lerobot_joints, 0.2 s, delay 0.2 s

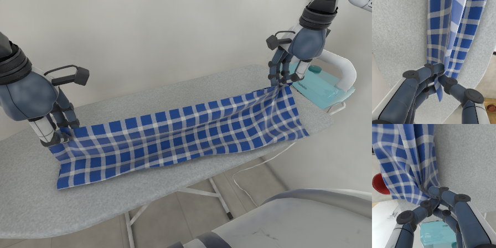R joints 133 80 80 112 -82 -100 36, 492 -438 982, 5 0 -100, 100 -8 5, 0, tips 0 -1 144, 23 0 145, 0 16 147, -23 3 143. L joints 127 36 84 112 103 89 -106, 525 119 982, 8 0 -100, -100 3 -8, 0, tips 0 16 143, 23 9 142, 0 -1 146, -23 4 142. Torso joints 128. Camera 215 -30 1263, 61 -26 -75, -38 -92 0
{"right_j1.pos": 132.6, "right_j2.pos": 80.4, "right_j3.pos": 79.5, "right_j4.pos": 111.6, "right_j5.pos": -82.0, "right_j6.pos": -100.2, "right_j7.pos": 36.2, "right_grip.pos": 0, "right_thumb_x.pos": 0.0, "right_thumb_y.pos": -1.0, "right_thumb_z.pos": 144.1, "right_index_x.pos": 23.0, "right_index_y.pos": -0.2, "right_index_z.pos": 144.7, "right_middle_x.pos": 0.0, "right_middle_y.pos": 16.3, "right_middle_z.pos": 147.4, "right_ring_x.pos": -23.0, "right_ring_y.pos": 2.7, "right_ring_z.pos": 143.2, "left_j1.pos": 126.9, "left_j2.pos": 35.9, "left_j3.pos": 84.1, "left_j4.pos": 112.4, "left_j5.pos": 103.5, "left_j6.pos": 88.6, "left_j7.pos": -106.1, "left_grip.pos": 0, "left_thumb_x.pos": 0.0, "left_thumb_y.pos": 16.1, "left_thumb_z.pos": 142.6, "left_index_x.pos": 23.0, "left_index_y.pos": 8.8, "left_index_z.pos": 142.4, "left_middle_x.pos": 0.0, "left_middle_y.pos": -0.7, "left_middle_z.pos": 146.4, "left_ring_x.pos": -23.0, "left_ring_y.pos": 3.7, "left_ring_z.pos": 142.4, "t1.pos": 128.0}

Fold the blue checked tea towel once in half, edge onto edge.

{"right_j1.pos": 139.7, "right_j2.pos": 84.7, "right_j3.pos": 84.1, "right_j4.pos": 115.4, "right_j5.pos": -81.4, "right_j6.pos": -103.6, "right_j7.pos": 33.4, "right_grip.pos": 0, "right_thumb_x.pos": 0.0, "right_thumb_y.pos": 14.9, "right_thumb_z.pos": 134.7, "right_index_x.pos": 23.0, "right_index_y.pos": -5.2, "right_index_z.pos": 142.3, "right_middle_x.pos": 0.0, "right_middle_y.pos": 3.2, "right_middle_z.pos": 143.2, "right_ring_x.pos": -23.0, "right_ring_y.pos": 1.7, "right_ring_z.pos": 142.7, "left_j1.pos": 134.2, "left_j2.pos": 37.2, "left_j3.pos": 88.1, "left_j4.pos": 119.2, "left_j5.pos": 104.5, "left_j6.pos": 90.4, "left_j7.pos": -98.9, "left_grip.pos": 0, "left_thumb_x.pos": 0.0, "left_thumb_y.pos": 6.4, "left_thumb_z.pos": 138.7, "left_index_x.pos": 23.0, "left_index_y.pos": 9.4, "left_index_z.pos": 142.2, "left_middle_x.pos": 0.0, "left_middle_y.pos": 9.1, "left_middle_z.pos": 142.3, "left_ring_x.pos": -23.0, "left_ring_y.pos": 3.7, "left_ring_z.pos": 143.1, "t1.pos": 128.4}
